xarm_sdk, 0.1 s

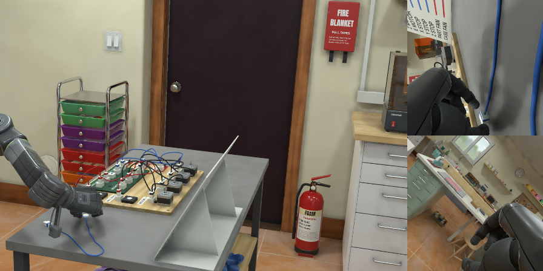R 596 -354 1150, 55 0 -84, 81 25 53, 10, tips 15 29 124, 15 65 125, 6 43 74, -10 40 66, -21 39 59. L 633 222 876, -41 67 -62, -85 -52 0, 13, tips 15 -27 125, 15 -67 125, 6 -43 75, -10 -40 66, -21 -39 60. Base. Camera 1336 -1073 1498, -27 93 -25, 96 29 5
right.set_servo_cartesian([596.3, -353.7, 1150.2, 147.7, 8.0, 102.4])
right.set_gripper_position(92)
right.move_thumb(15.0, 28.9, 124.0)
right.move_index(14.9, 65.4, 125.2)
right.move_middle(6.4, 43.1, 73.9)
right.move_ring(-10.0, 39.8, 66.2)
right.move_little(-21.5, 39.1, 59.4)
left.set_servo_cartesian([632.7, 221.8, 875.7, -180.0, 52.0, -58.7])
left.set_gripper_position(118)
left.move_thumb(14.6, -26.9, 124.6)
left.move_index(15.0, -66.8, 125.3)
left.move_middle(6.5, -43.5, 74.5)
left.move_ring(-9.8, -40.0, 65.7)
left.move_little(-21.5, -39.3, 59.8)
base.move(0.0, 0.0, 0.0)

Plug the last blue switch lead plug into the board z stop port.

right.set_servo_cartesian([596.1, -354.8, 1150.0, 147.7, 8.0, 102.4])
right.move_thumb(14.9, 29.0, 124.0)
right.move_index(15.0, 65.8, 125.2)
right.move_middle(6.3, 43.3, 74.2)
right.move_ring(-10.0, 39.9, 66.0)
right.move_little(-21.2, 39.1, 59.5)
left.set_servo_cartesian([632.0, 222.1, 870.7, -180.3, 52.2, -58.9])
left.set_gripper_position(114)
left.move_thumb(14.5, -26.8, 124.6)
left.move_index(14.6, -66.3, 125.4)
left.move_middle(6.4, -43.5, 73.8)
left.move_little(-21.2, -39.5, 59.6)
base.move(0.1, 0.2, 0.0)
